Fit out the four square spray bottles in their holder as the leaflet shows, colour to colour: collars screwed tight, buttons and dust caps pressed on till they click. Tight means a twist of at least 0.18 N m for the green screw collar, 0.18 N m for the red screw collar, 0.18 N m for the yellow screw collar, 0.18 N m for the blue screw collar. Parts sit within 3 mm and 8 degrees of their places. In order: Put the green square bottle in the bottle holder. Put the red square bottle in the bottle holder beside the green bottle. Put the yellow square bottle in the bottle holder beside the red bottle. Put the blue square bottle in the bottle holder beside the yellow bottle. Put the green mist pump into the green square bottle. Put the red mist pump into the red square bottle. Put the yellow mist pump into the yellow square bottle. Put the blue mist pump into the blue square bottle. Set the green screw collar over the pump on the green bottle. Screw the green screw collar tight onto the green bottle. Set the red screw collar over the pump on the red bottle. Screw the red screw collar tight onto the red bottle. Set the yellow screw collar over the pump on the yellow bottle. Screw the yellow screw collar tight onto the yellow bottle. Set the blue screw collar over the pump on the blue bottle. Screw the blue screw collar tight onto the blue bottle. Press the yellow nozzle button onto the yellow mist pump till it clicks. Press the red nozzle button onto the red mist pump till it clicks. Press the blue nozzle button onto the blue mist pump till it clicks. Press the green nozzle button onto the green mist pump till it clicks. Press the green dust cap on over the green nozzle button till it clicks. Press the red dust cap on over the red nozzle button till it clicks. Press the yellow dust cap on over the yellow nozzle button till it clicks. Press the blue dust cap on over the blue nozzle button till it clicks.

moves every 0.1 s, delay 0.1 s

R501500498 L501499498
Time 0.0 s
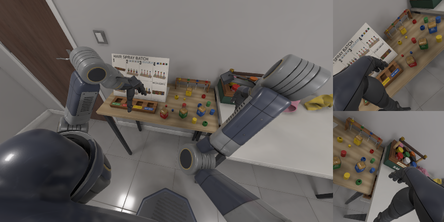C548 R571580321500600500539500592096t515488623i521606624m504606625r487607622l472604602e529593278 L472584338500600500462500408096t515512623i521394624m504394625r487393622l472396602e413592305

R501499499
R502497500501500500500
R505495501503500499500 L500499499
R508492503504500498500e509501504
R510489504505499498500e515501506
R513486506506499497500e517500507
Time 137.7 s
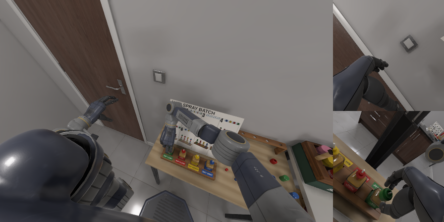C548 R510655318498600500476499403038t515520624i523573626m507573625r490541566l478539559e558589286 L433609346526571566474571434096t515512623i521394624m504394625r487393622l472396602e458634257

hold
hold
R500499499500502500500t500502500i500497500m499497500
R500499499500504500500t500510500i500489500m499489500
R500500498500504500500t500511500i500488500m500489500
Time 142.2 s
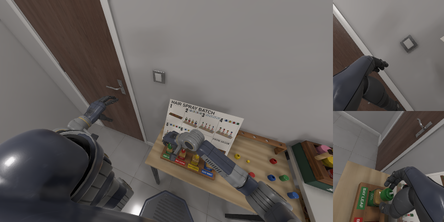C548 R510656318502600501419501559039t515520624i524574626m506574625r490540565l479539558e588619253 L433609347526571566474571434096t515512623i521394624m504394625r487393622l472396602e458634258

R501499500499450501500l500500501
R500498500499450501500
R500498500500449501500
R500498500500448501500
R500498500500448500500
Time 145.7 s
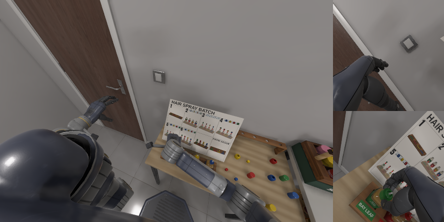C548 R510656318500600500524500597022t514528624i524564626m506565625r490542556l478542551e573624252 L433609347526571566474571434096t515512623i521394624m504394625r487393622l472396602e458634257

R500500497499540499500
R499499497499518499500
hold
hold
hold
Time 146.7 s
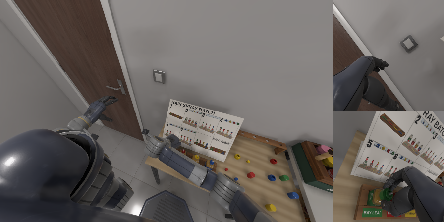C548 R510656317501600500566500575024t514526624i524565626m506566625r490542556l478542551e559621260 L433609347526571566474571434096t515512623i521394624m504394625r487393622l472396602e458634257

R502501499500456500500t500497500i500504500m500504500
R501499498500451500500t500494500i499509500m500507500r500499502l500499501e536507476
R500498499500449500500r500499504l501498503
R500499500500448500500t501497500i500504499m500503500l501498506e534498486
R500499499500448501500i500500499r500499506l500500504
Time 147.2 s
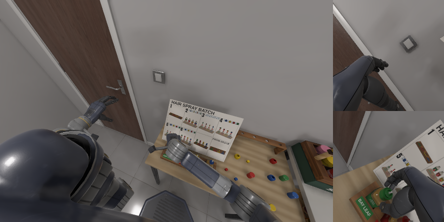C548 R510657318502600500485501599039t514520624i523574626m506573625r490541559l478540553e575624251 L433609347526571566474571434096t515512623i521394624m504394625r487393622l472396602e458634258

R501499499500449501500l500500502e535481508
R502499500500450501500r500499505l500500502
R503499500500450501500r500500502
R502500500500451501500r500500502l500500502
R501499500499451500500
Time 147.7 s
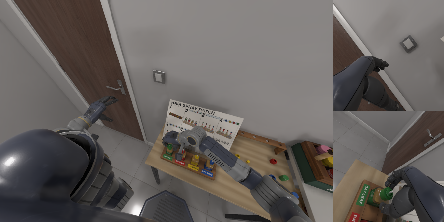C548 R510657318501600501410501544039t515520624i523574625m506573625r490540565l478540558e592614256 L433609347526571566474571434096t515512623i521394624m504394625r487393622l472396602e458634257

R500498500499450500500
R499498500499449501500l501499501
R499498499500448501500
R500498499500448501500
R500499499500448501500
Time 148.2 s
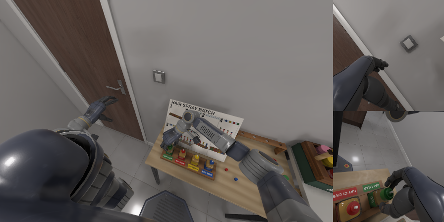C548 R510657318500600501413501451039t515520624i523574625m506573625r490540566l479539559e583601274 L433609347526571566474571434096t515512623i521394624m504394625r487393622l472396602e458634257

R500499499500449500500
R500498499500466500500
R500498499500487500500
R502500499
Re499496502
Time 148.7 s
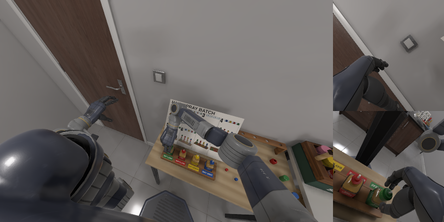C548 R510656318498600500456499410039t515520624i523574625m506573625r490540566l479539559e564592285 L433609346526571566474571434096t515512623i521394624m504394625r487393622l472396602e458634257

hold
hold
R500499499500502500500t500503500i500498500m500498500
R500499498500504500500t500505500i500496500m500495500
R500500498500504500500t500505500m500495500
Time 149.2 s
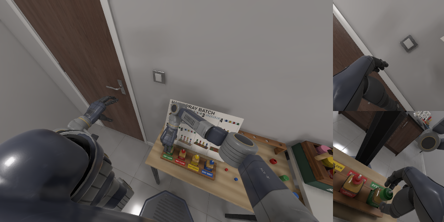C548 R510656318499600500454499411036t515521624i523573625m506572625r490540566l479539559e564591285 L433609347526571566474571434096t515512623i521394624m504394625r487393622l472396602e458634257

R501500498501505500500t500505500i500496500m500495500
R501500498500507500500t500504500i500496500m500495500
R501499498500511500500t500504500i500496500m500495500
R501500498500528500500t500499500i500496501m500500499
R501501499500546500500i500496500m500501499e544522476
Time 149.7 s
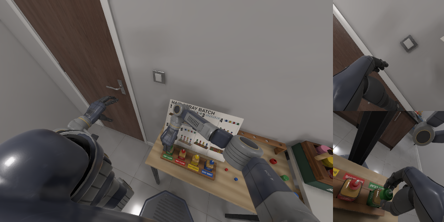C548 R510656318499600501439500421025t514526625i523566625m506566626r490540566l479539559e569593284 L433609347526571566474571434096t515512623i521394624m504394625r487393622l472396602e458634257

R501500499501553500500t501508498i500498499m500496498
R501500498501554500500t503522494i499493497m499489497r500500498l500500498
R500500498500553500500t504533488i498487495m499483494r500500497e532522464
R500499499500551500500t504534486i498485495m499481493r500500497l501500497
R500499499500549501500m500480492r500500497
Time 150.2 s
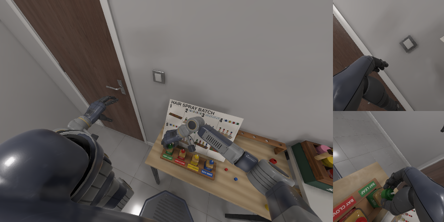C548 R510657318501600501400501508020t515530624i523564625m506567625r490540564l479539558e590606267 L432609347526571566474571434096t515512623i521394624m504394625r487393622l472396602e457634258

R499499498500547501500r500500497l501501498
R499499498500547500500m499480491r500500497l500500498
R500499498500548500500r500500497l500500498
R500499499500550500500
R500499499500553499500r500501497l500501498
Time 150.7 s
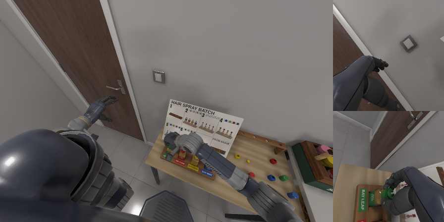C548 R510657318500600500445500583020t515530624i524563625m506567626r491540560l479539554e589618252 L432609347526571566474571434096t515512623i521394624m504394625r487393622l472396602e457634257

R500500499500555499500e462510507
R500500499500555499500
R501500499500552498500t503531487r499501499l500501499
R500500498500545498500
R500500498500535499500e471491520
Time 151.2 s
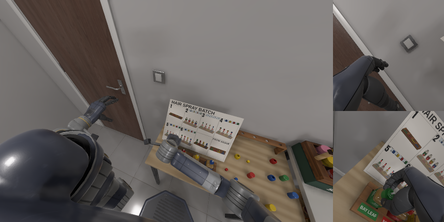C548 R510657318500600500539500592020t515530624i524563625m506567626r490541557l479541552e569623255 L433609347526571566474571434096t515512623i521394624m504394625r487393622l472396602e458634257

R500499498500523499500m500479490r500501499l500501499
R501499499499513499500t502527489i498489496m500481491
R501499499t501522492i498491497m499484493r500501499
R501499499500501500500r500502499
hold
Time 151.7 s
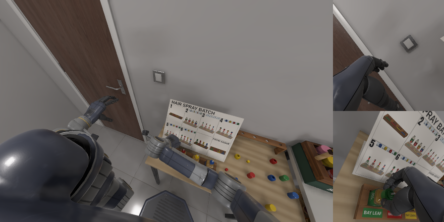C548 R510657318501600499565500576020t515529624i524563625m506566625r490542556l478542551e560620261 L433609347526571566474571434096t515512623i521394624m504394625r487393622l472396602e458634257

Rr500501500
hold
hold
R501498498
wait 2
R501498498500504500500t500520494i499493498m500485494
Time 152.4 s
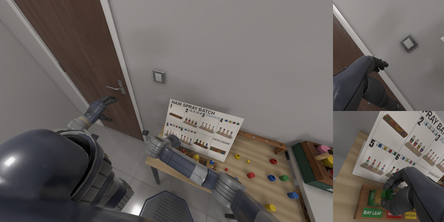C548 R510657318501600499565500576020t515529624i523563625m505566625r490543556l478542551e560620261 L433609347526571566474571434096t515512623i521394624m504394625r487393622l472396602e458634257

R501498498500505500500t500509498i500497499m500493498
R501498499500488500500t501500500i500501500m500501500
R502499499500469500500t501499500i500502500m500502500
R502499498500462500500t500498500i500503500m500503500e533508482
R502499498500461500500t499497500i500504500m500504500
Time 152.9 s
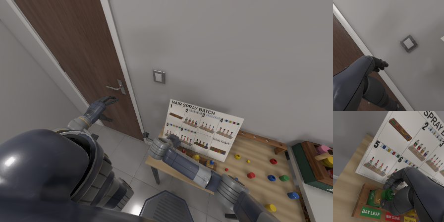C548 R510657318501600499550500587024t516527624i524565625m505568626r490543556l478542551e565622258 L433609347526571566474571434096t515512623i521394624m504394625r487393622l472396602e458634257

R501499498500461501500t499493499i500507500m500506499r500499502l500499501
R500499498500461501500t499494500m501503500r500498506l501498505e529502483
R500500498501461500500r500499504l500499503
R501499499501464500500t500499500m501500500r500498506l501498505
R501499499500478501500i500501501r500499505l500499504
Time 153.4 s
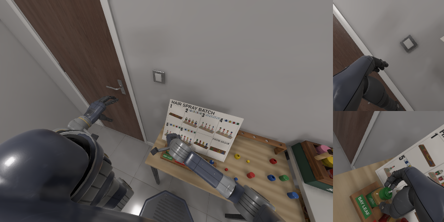C548 R510656318502600500478500598038t515520624i524572625m506573626r490542560l478540554e580624250 L433609347526571566474571434096t515512623i521394624m504394625r487393622l472396602e458634258

R501499499500492501500r500498503
Rr500500502l500500502
hold
Rt500504500i500495500m500496500
Ri500494500m500495500
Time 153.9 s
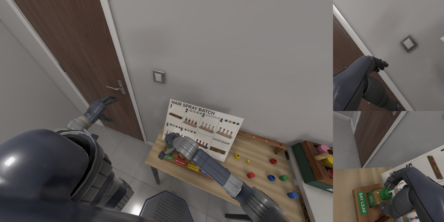C548 R510656318501600501459500591038t515520624i524573626m506573625r490540565l478539559e584623249 L433609347526571566474571434096t515512623i521394624m504394625r487393622l472396602e458634258

Rt500504500i500494500m500495500
Rt500503500i500494499m500495500
Rt500503500i500499499m500495500
Rt500503500i500501500m500495500
R500500498500502500500t500499500i500499500m500499500
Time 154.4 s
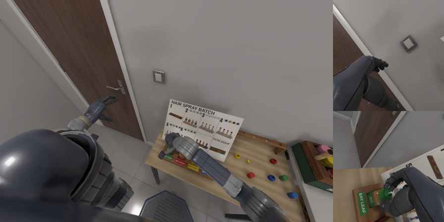C548 R510656318501600501459500591026t515525624i524567625m506566626r490540566l478539559e584623249 L433609347526571566474571434096t515512623i521394624m504394625r487393622l472396602e458634257

R500500498500511500500t501512497i499492498m500494497r500500499l501500499e495501502
R500500498500520500500t502523493i498487497m500489495r500500497l501500497
R500500498500524500500t502521494i499490497m500490496
R500500498500525500500t503523493i498489497m499489496r500500497l501500497
R500500498500525500500t504526491i498487496m499487495r500500497
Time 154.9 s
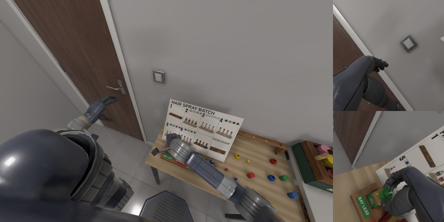C548 R510656317501600500488500599022t514528624i524565625m507565625r490540563l479539556e579624249 L433609347526571566474571434096t515512623i521394624m504394625r487393622l472396602e458634257

R500499498500525500500t505529489i498486495m499486494l500500498
R500499499500525499500t505527490r500500497l500500498
R500499499500525499500t504521493i498489496m500489495l500500498
R499499499500525500500t505521493r500501497l500501498e482493517
R499499499500525500500t506523492i497489497m500488495
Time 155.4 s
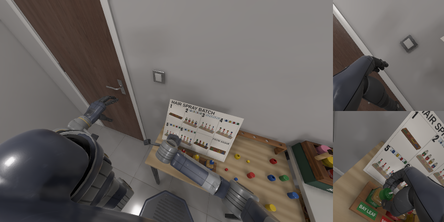C548 R510656317501600500535500594021t512528624i525564625m506565625r491540559l479539553e569624254 L433609347526571566474571434096t515512623i521394624m504394625r487393622l472396602e458634257

R500499499500524500500t508526490i497487496m499485494l500501499
R500499499500522500500t510529488i497485495m499483492r499501499l500501499
R500499498500514500500t511531488
Rt513531488m498482492r499501499l500501499
R501499498500499500500r500501499
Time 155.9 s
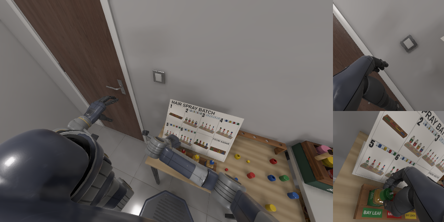C548 R510656317501600499565500576020t509529623i524563625m507566625r490542557l478541551e560621260 L433609347526571566474571434096t515512623i521394624m504394625r487393622l472396602e458634257

Rt515530487
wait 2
Rt515530487i497484494r500501500
hold
R500499499e505492511
Rt516531487i496484494e511483521
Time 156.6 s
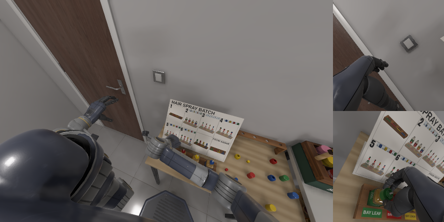C548 R510657317501600499564500577020t510530623i525563625m505565625r490543556l478542551e560621260 L433609347526571566474571434096t515512623i521394624m504394625r487393622l472396602e458634257

Re513478525
Re512475526
Re510472526
Re508470526
R500499498t516531487e505468525
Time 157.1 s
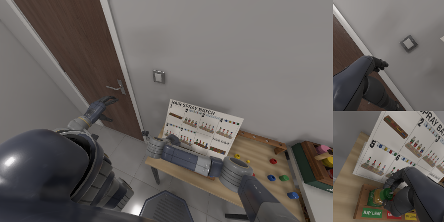C548 R509657318501600500564499577020t511529623i524563625m505565625r490543556l478542551e566609273 L433609347526571566474571434096t515512623i521394624m504394625r487393622l472396602e458634257

Re502466523
Re499463522
Rt517531487e496462520
Re493461518
Re490460516
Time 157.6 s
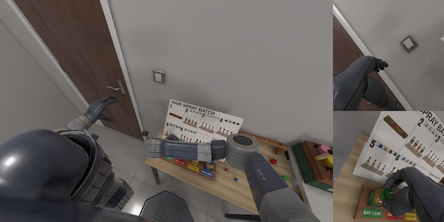C548 R509657317501600500564499577020t512529623i524564625m505565625r490543556l478542551e567590285 L433609347526571566474571434096t515512623i521394624m504394625r487393622l472396602e458634257

R500499498e487461513
Re485462510
Re487472506
hold
hold
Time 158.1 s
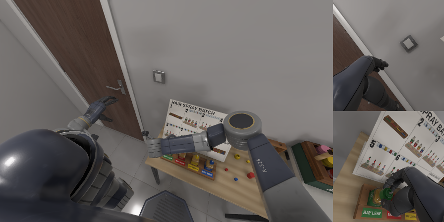C548 R510657317501600500564500577020t515529624i524564625m505564625r490543556l478542551e561570292 L433609347526571566474571434096t515512623i521394624m504394625r487393622l472396602e458634257

hold
R500498499t507517495i498491497m501491496
Rt499500500i500499500m500499500
Rt500499500i500501500m500501500
R500498498t501498500i500503500m499502500
Rt502497500i500504500m499503500
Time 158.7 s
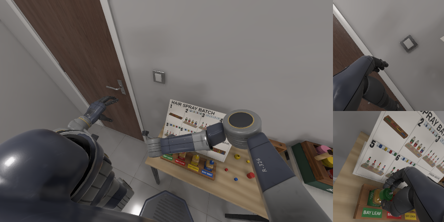C548 R509657317501600499564500577024t514527624i525565625m505566626r490543556l478542551e561570292 L433609347526571566474571434096t515512623i521394624m504394625r487393622l472396602e458634257

R501498499t501492500i500508500m500507500r500499502l500499501
R501491499t500490500i499511500m501511500r500500504l501497503
R501484499t500493500i499507500m502508500r500499504l501498505e503490501
R504482498r500497504e505488501
R509483496r500498504l500500502e509487501
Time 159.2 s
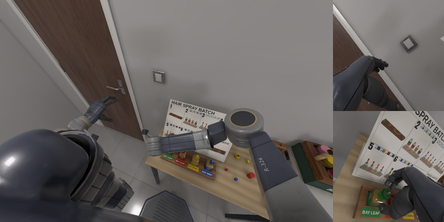C548 R509653317501600499564500577045t515517624i524577625m505577626r490542560l479539554e561568292 L433610347526571566474571434096t515512623i521394624m504394625r487393622l472396602e458634257

R519486492r500499505l500500502 Le498502501
R530488488
R541489485500501500500l500500502
R549491483l500500502
R551492485500501500500e544485486
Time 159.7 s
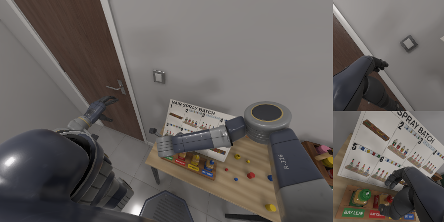C548 R522645313501600499565500576046t515516624i524577625m506578626r490540566l479539557e575561291 L433609347526571566474571434096t515512623i521394624m504394625r487393622l472396602e458634257

R550496487500502500500e543485483
R548498488e542487480
R547499488500502500500e538487478
R549500489e537487474
R550502491500501500500e537488470
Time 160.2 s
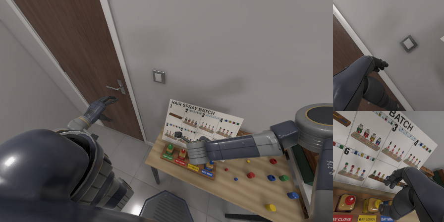C548 R549643307500600500567500574046t515516624i524577625m506578626r490540566l478539559e598553281 L433609347526571566474571434096t515512623i521394624m504394625r487393622l472396602e458634257

R551503492500502500500e535485468
R552503493e530487466
R551504494500501500500e531496461
R550505495500502500500e533503456
R550505494e530509452
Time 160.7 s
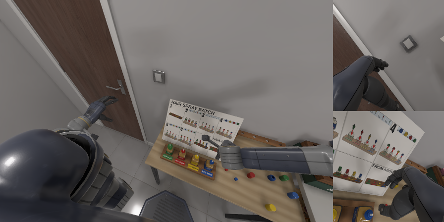C548 R577645303500600500569500573046t515516624i524577625m506578626r490540566l478539559e617547262 L432609347526571566474571434096t515512623i521394624m504394625r487393622l472396602e457634258

R549505494500501500500e524505454
R549504495500502500500e519506455
R550504496e514504459
R550507498501501500500e511509461
R551510499501502499500e508511468
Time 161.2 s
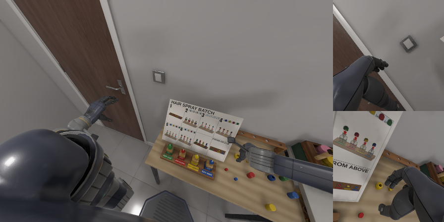C548 R605648301500600499571501571046t515516624i524577625m506578626r490540566l478539559e630550237 L432609347526571566474571434096t515512623i521394624m504394625r487393622l472396602e457634258

R551510499e506516469
R550509499500501500500
R549509499500502500500e502509483
R549510500e502512486
R548511501501502500500e501517490 Le500499500
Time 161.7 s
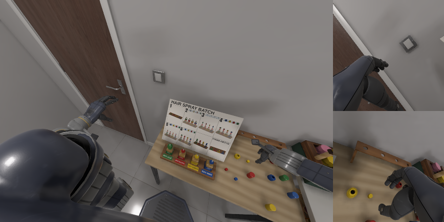C548 R633654302500600499573501568046t515516624i524577625m506578626r490540566l478539559e633555223 L432609347526571566474571434096t515512623i521394624m504394625r487393622l472396602e457634258

R549513501e500517495
R547513502500502500500e499519498
R545512503e499519505 Le499500500
R539517503e498521509
R532519503e497525509
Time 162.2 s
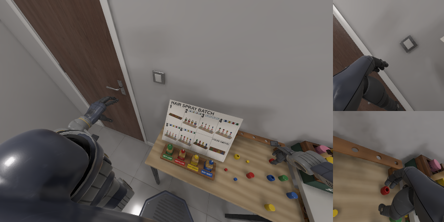C548 R659662303499600499575501566046t515516624i524577625m506578626r490540566l478539559e632566221 L432610347526571566474571434096t515512623i521394624m504394625r487393622l472396602e457634258

R520518502
R509516501
R503509501
hold
hold
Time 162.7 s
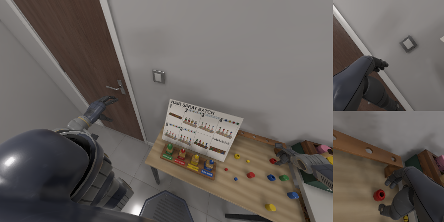C548 R670670304500600499575501566046t515516624i524577625m506578626r490540566l478539559e631574225 L432609347526571566474571434096t515512623i521394624m504394625r487393622l472396602e457634258

hold
hold
R499499499
R498499499
hold
R498499500
